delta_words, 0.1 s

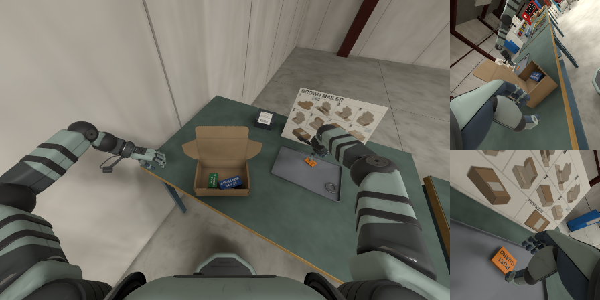R 477 633 483, 1 100 -1, 86 -1 51, 57, tips 13 5 105, 18 74 105, 4 74 105, -10 75 102. L -285 533 351, 21 98 1, -97 21 -9, 30, tips 13 -18 104, 18 -61 105, 4 -60 105, -11 -61 102. Base. Head 0 50. Camera 1558, 0 77 64, 100 0 0

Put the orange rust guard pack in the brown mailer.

R left 2 down 28 ccw 1 close 2t500503500i500498500m500499500r500497500 L right 0 open 1t500500500i500500500m500499501r500500500 B500500500 E499500
